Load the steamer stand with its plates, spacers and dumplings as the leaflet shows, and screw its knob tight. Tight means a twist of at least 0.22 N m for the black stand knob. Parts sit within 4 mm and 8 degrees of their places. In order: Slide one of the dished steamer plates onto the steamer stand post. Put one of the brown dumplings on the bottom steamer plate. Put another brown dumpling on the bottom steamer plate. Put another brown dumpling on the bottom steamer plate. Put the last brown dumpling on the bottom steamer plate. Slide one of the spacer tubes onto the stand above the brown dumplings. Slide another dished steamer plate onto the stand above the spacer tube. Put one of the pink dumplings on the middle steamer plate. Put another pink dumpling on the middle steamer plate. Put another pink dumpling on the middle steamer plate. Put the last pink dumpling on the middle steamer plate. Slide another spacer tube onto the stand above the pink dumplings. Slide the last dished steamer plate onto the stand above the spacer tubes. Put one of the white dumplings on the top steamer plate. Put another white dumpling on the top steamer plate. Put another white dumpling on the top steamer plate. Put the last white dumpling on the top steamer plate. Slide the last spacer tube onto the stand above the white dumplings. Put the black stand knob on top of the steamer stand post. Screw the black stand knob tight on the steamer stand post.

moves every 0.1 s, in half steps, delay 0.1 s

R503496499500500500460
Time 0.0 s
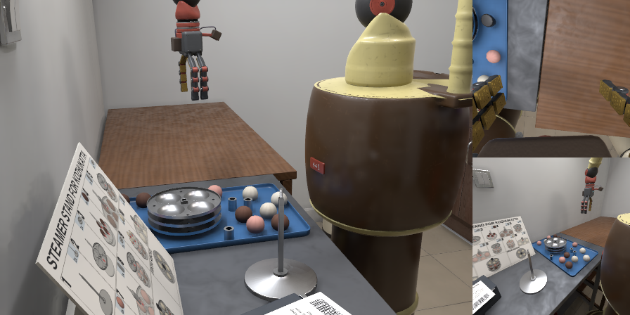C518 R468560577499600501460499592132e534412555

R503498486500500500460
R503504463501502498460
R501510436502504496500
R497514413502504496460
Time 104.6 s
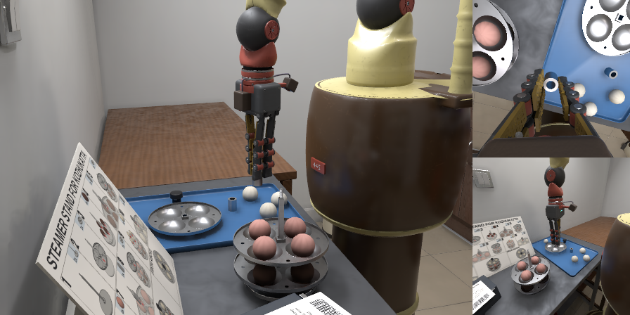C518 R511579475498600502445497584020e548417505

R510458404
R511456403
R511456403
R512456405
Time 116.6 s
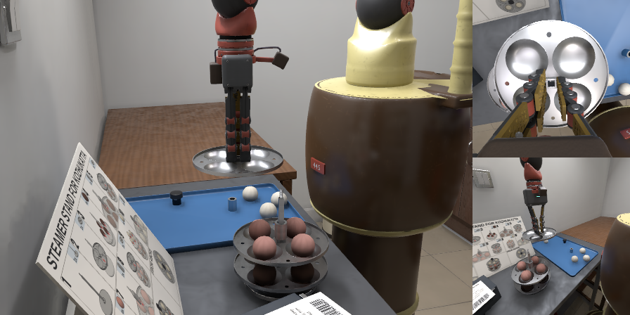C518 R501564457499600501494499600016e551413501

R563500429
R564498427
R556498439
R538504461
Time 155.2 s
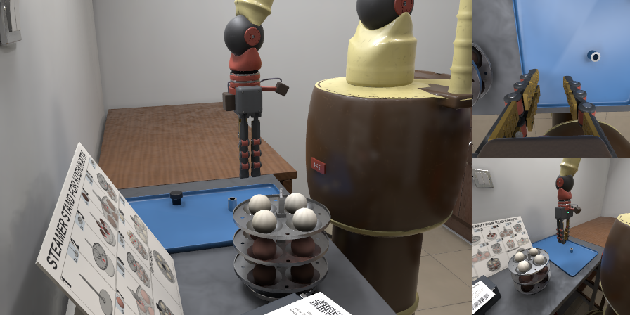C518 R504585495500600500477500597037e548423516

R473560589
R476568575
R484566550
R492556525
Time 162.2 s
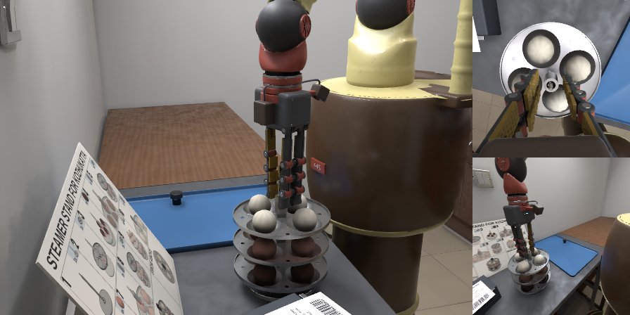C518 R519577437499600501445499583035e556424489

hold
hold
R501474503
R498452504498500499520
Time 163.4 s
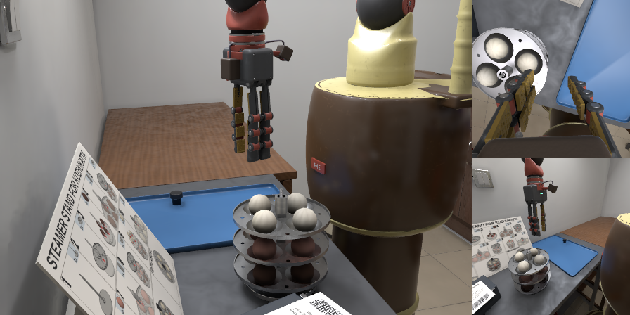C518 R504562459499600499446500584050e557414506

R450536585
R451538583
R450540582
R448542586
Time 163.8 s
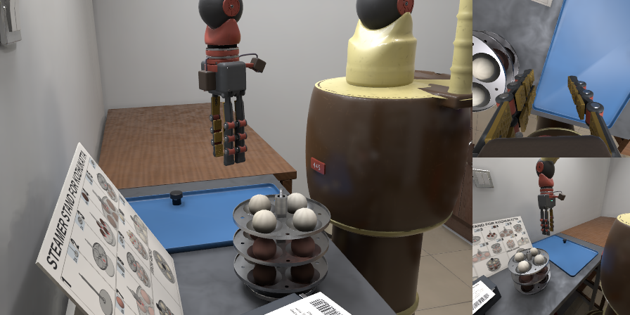C518 R493570476500600500446500584050e549417510

R445540587
R444536588
R446532589
R448532590
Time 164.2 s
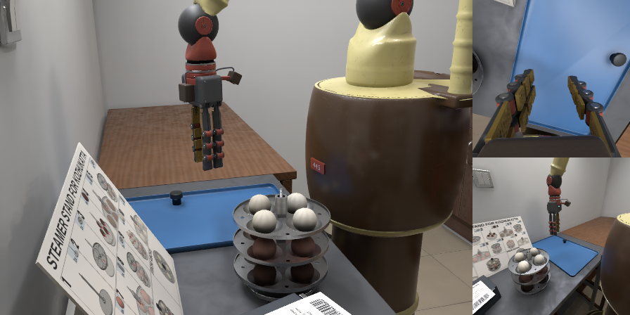C518 R481579494500600499446500584050e538423515

R450534589
R451536587
R450542585
R451550578
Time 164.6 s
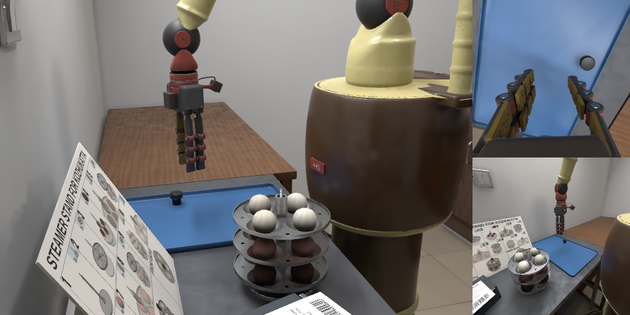C518 R470586512500600499446500584050e528429523

R457560568
R463566555
R477562536
R489550517
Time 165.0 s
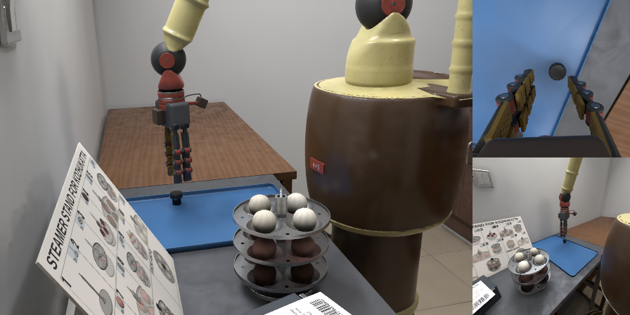C518 R461599525500600500446500584050e517439530

R500528504
hold
hold
hold
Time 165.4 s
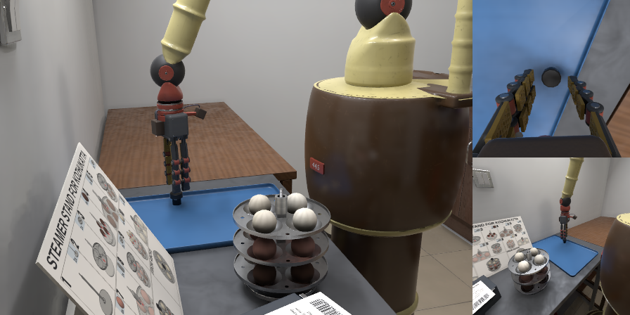C518 R460605527499600500446499584050e513445531

hold
hold
R501498498
hold
hold
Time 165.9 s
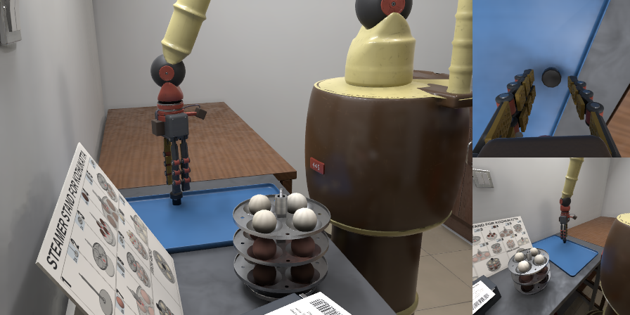C518 R460605526499600500446499584050e513445531

hold
R502502501500506500500
R502508501500512500500
R502514501500516500500
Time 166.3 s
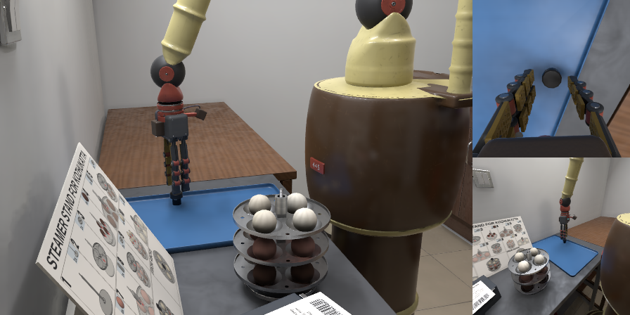C518 R460606526499600500448499585050e513445530

R502516501500518500500
R502518501
R502520501499504502460
R504514500499500502460
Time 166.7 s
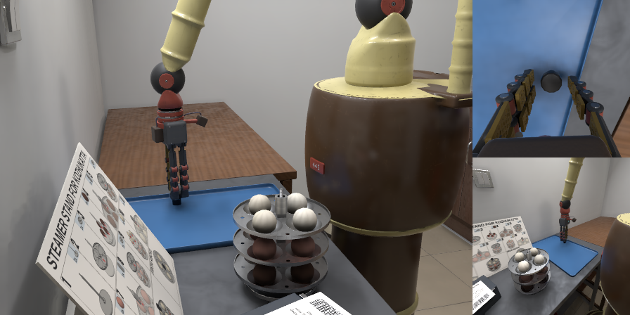C518 R460610526499600500456499590050e511448530

R503504499500500500460
hold
hold
hold
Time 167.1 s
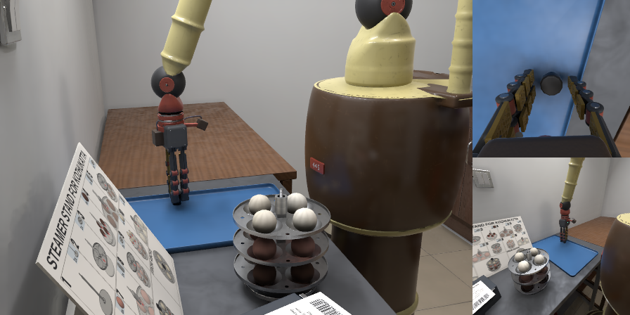C518 R460612526499600500457500590050e510450530

hold
hold
R502496501500500500460
R502496501500500500460
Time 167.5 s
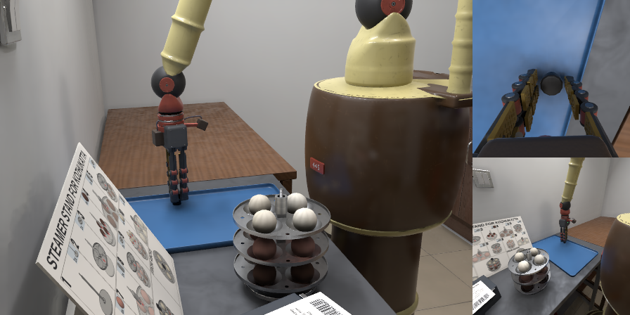C518 R460612526499600500456500590036e510450530

hold
hold
hold
hold
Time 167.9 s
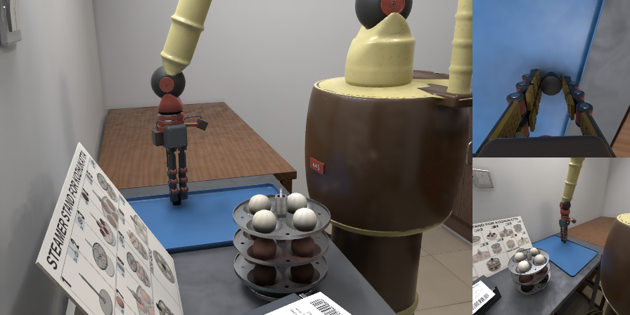C518 R460612527499600500457500590032e510450531

R504496500
hold
hold
hold
R502472496500498500500
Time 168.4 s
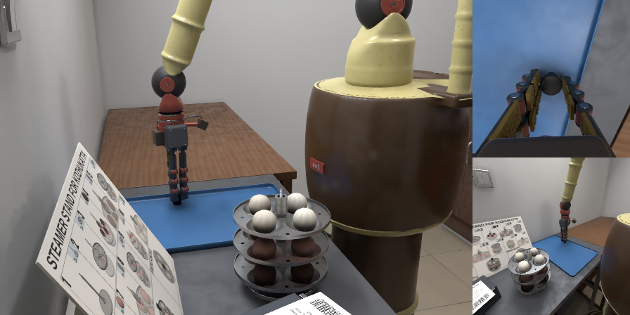C518 R460612527499600500456500590032e510450531

R505444494500492500500
R513418479501480503500
R526412462500468500500
R535414444501462498500
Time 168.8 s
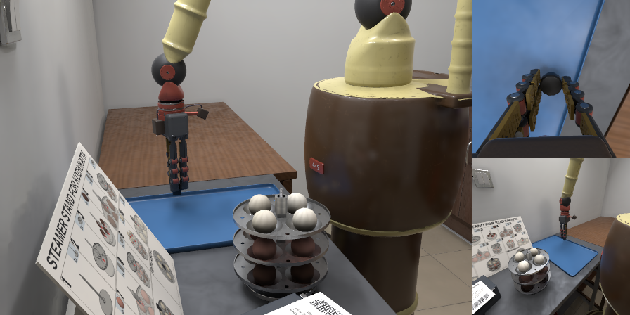C518 R461602525498600500450499587032e515442530

R544426430501462498500
R550440420499462497500
R553450413499460497500
R555456409498460499500
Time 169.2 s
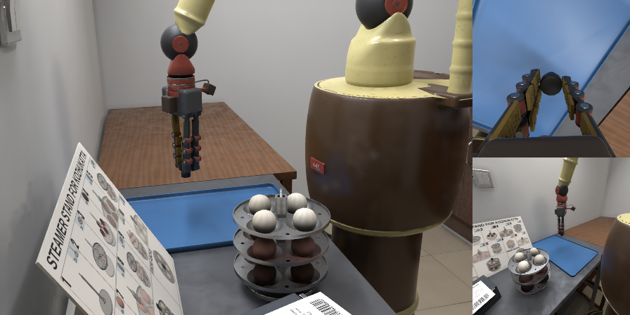C518 R470586511498600501428498570032e527430523

R558460408498460499500
R558462408499460497500
R556462407499460497500
R553464408496462498500
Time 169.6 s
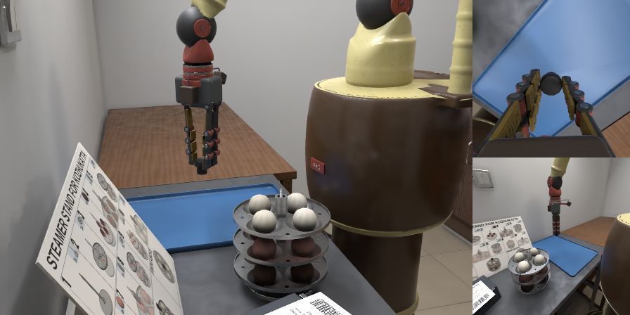C518 R482578492498600501411498546032e538423514

R553464408496462498500
R555464409499460497500
R559464406499460497500
R560468407496460498500
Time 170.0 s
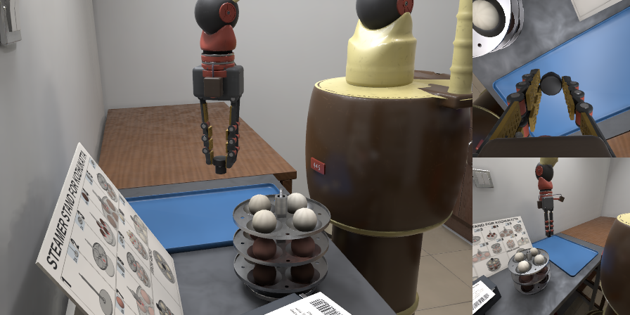C518 R493571472498600500402498519032e547418507

R562474408496460498500
R564478409498460499500
R565480407499462497500
R567484408499462497500
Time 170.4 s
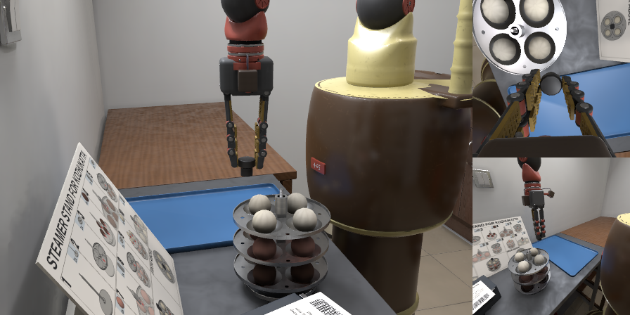C518 R507566452498600500401498490032e555416501

R563490415496464498500
R552494432496472498500
R539494450498484499500
R520494474
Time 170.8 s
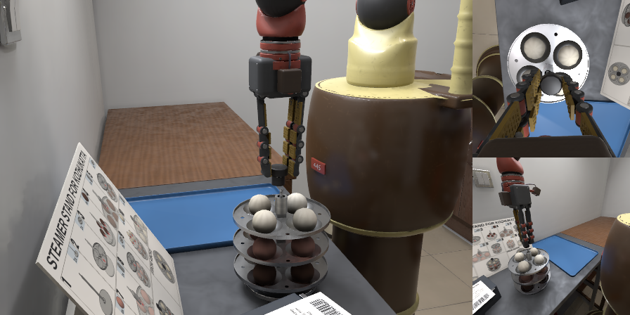C518 R519564435499600500406499466032e560417493

R506496492498498499500
hold
hold
hold
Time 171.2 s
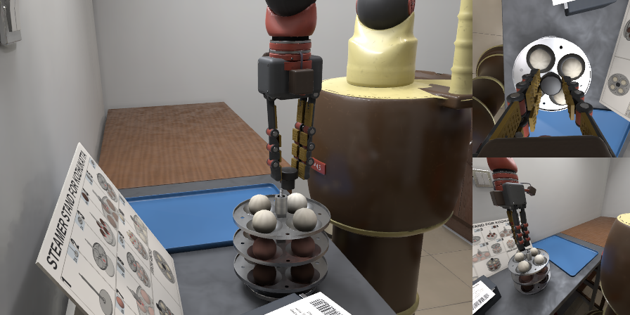C518 R522563431499600499407499463032e561417492

hold
R496498516
R492500529
R490504529
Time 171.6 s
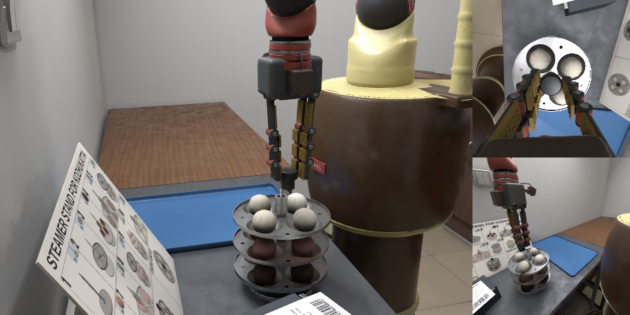C518 R522564432499600499407499463032e560417492

R492508521
R497512510
R501514503
R502514501
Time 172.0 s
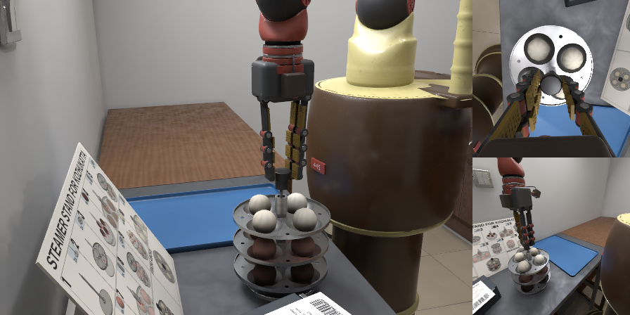C518 R520566436500600499407499463032e559417493

R503518504
hold
hold
R502506505
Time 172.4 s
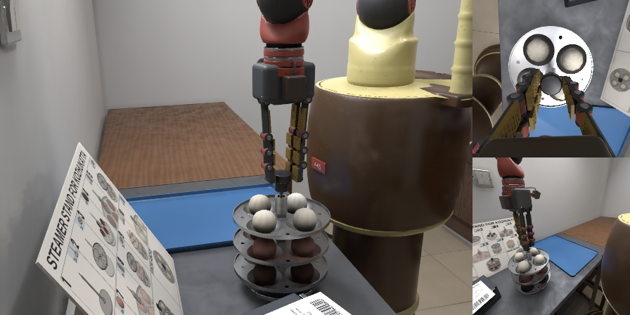C518 R520566436499600499407499463032e559418492

R502496505
R501494507
R501494512
R504498511
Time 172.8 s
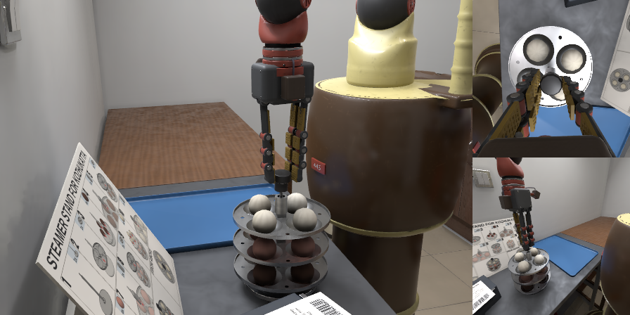C518 R519566436499600499407499463032e559418493

R503504508
R502510505
R502516505
R499514506
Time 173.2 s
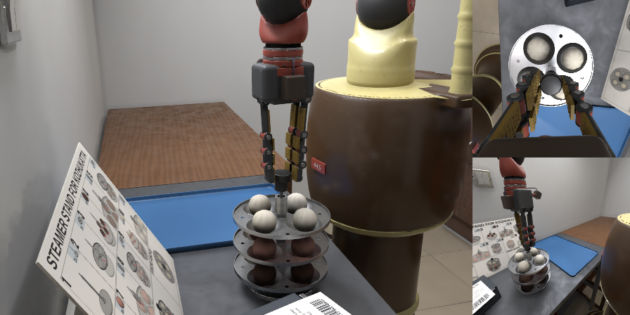C518 R520567437499600498407499463032e559418493

hold
hold
R502498505502528501500
R502498505500556500500
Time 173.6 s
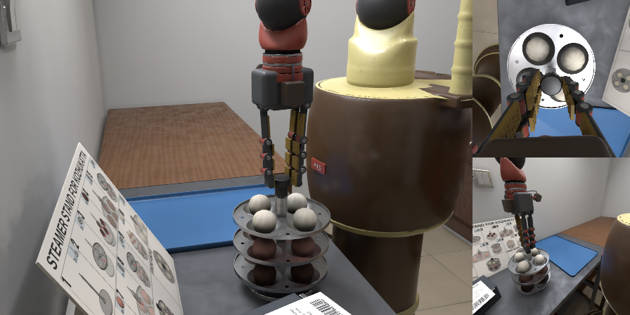C518 R520569437499600498407499463032e558419492

R501498507500580500500e497508496
R501498507500594500500
R501498507500602500500
R502498505501604498500
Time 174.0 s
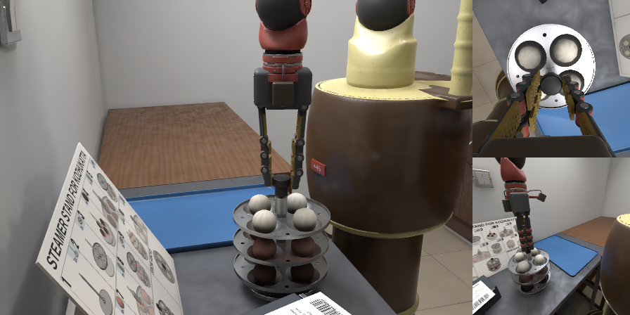C518 R519569437499600499401499515032e559419493

R502498505501604498500
R502498505501604498500
R502498505500604500500
R502498505500602500500
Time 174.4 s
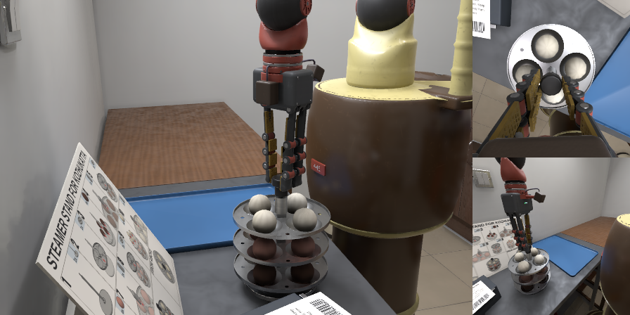C518 R519569437499600500438499579032e558419492

R502498505500602500500
R502498505500604500500
R502498505500604500500
R503498504500604500500
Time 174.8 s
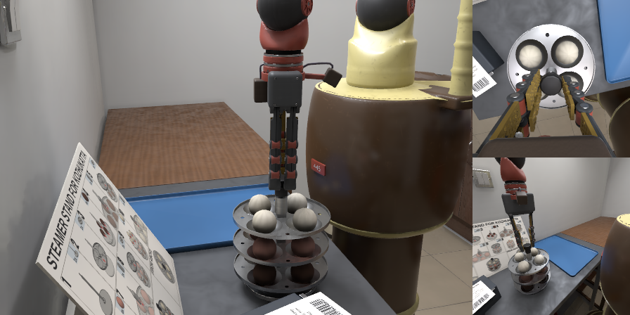C518 R519569437499600501508499600032e558419492

R501498503500604500500
R500496504500602500500
R501496503500602500500
R501496503500602500500
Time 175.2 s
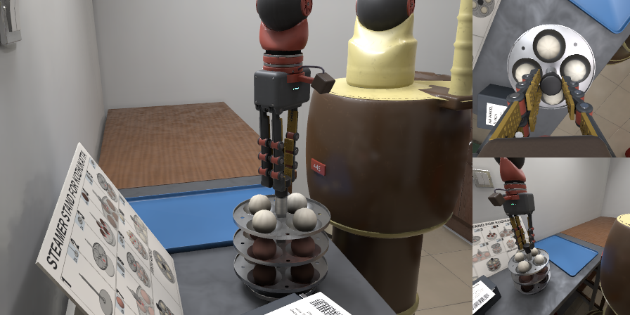C518 R519569438500600502575499567032e558419492

R501496503500602500500
R501498503500600500500
R501498503499588502500
R501498503499570502514
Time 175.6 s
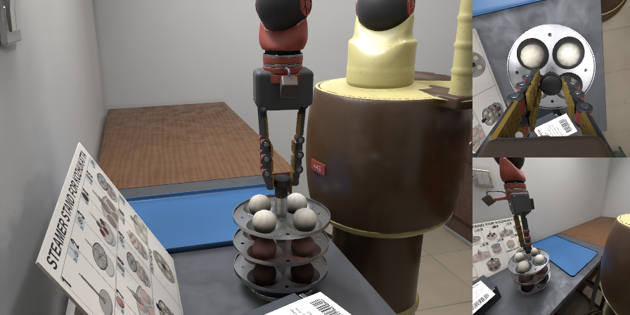C518 R519569438501600501600499498032e558419492

R500498504500540500511
R500498504500516500500
hold
hold
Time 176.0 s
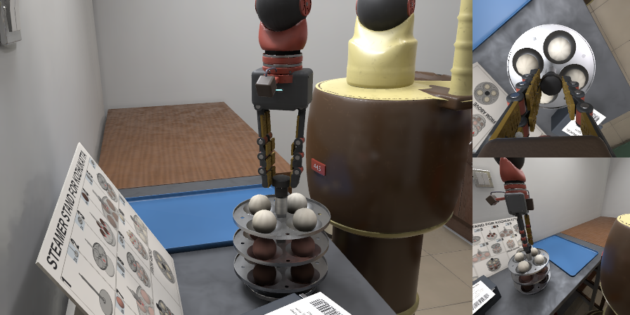C518 R520569438501600501594499465034e558419492

hold
R502496501
hold
hold
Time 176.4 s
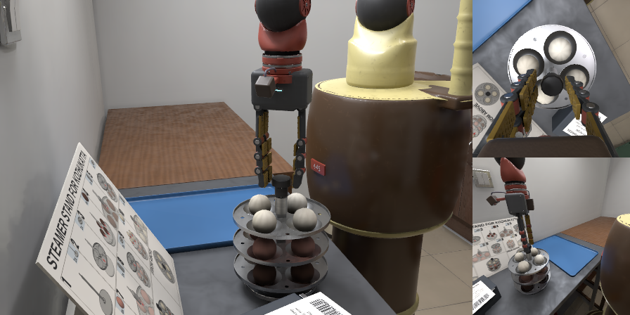C518 R519569438501600501594499465043e558419492

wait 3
R500496504
R499496506
hold
hold
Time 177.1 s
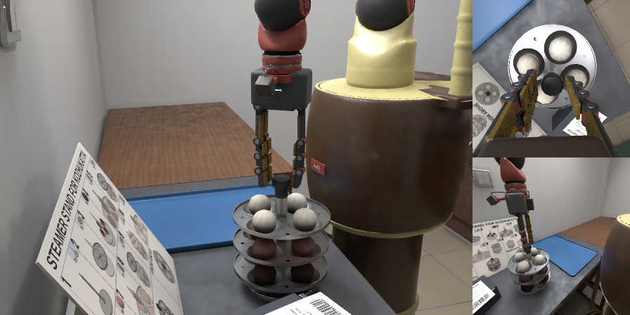C518 R519569438501600501594499465043e558419492

hold
R503498499500490500500
R504498497500478500500
R503496499500460500500
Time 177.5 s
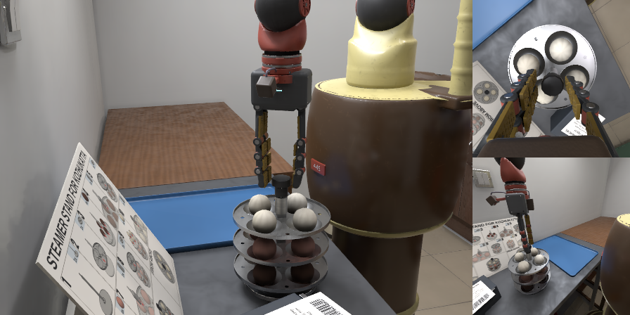C518 R519569438501600501595499470043e558419492

R502496501500440500500
R503496504498418499500
R503498504498404499500
R503496504500396500500
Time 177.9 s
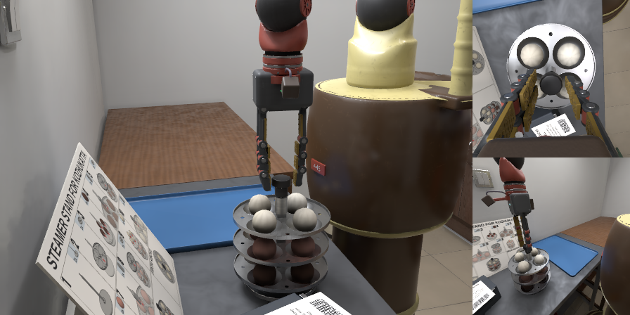C518 R519569438501600501598499519043e558419491

R501496503500394500500
R501496503500394500500
R501498503500394500500
R501498503500394500500
